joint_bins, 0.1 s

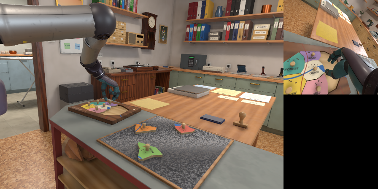R joints 27 81 68 87 -119 70 103, 661 78 79, 2 3 -100, 86 -51 0, 26, tips 15 26 125, 23 67 125, 6 67 125, -10 40 66, -21 39 59. Torso joints 694. Camera -14 -565 330, 82 53 -24, 55 -83 5

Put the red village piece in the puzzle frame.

134 126 127 128 131 127 125 72 128 128 128 128 129 128 128 129 129 128 128 128 128 128 128 128
